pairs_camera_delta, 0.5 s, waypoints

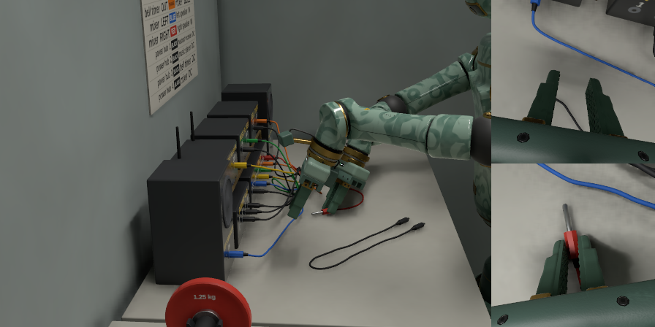R 206 107 1666, -43 90 7, -40 -26 88, 13. L 101 93 1398, -40 85 33, 14 -30 94, 30. Base. Camera 622, -4 -95 -30

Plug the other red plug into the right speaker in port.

R: position x=+15 y=-50 z=+5 rotation rx=-0.1 ry=-0.2 rz=+0.0 grip=-13 | L: position x=+0 y=+0 z=+0 | base forward=+0 left=+0 turn_left=-0.1
